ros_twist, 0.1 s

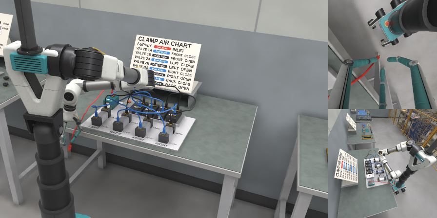R 245 39 808, -1 17 -99, -47 87 15, 36, tips 0 -24 199, 21 12 200, -21 13 199. Base. Camera -1053 -671 1803, 86 14 -48, 18 -98 5

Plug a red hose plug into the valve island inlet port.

twist: {linear: {x: 0.023, y: 0.001, z: -0.030}, angular: {x: -0.10, y: -0.09, z: -0.13}}
gripper: {position: 0.034}
thumb: {thumb_x: 0.000, thumb_y: 0.000, thumb_z: 0.000}
index: {index_x: -0.011, index_y: -0.006, index_z: -0.001}
middle: {middle_x: 0.009, middle_y: -0.010, middle_z: 0.000}
cmd_vel: {linear: {x: 0.000, y: 0.000}, angular: {z: 0.00}}
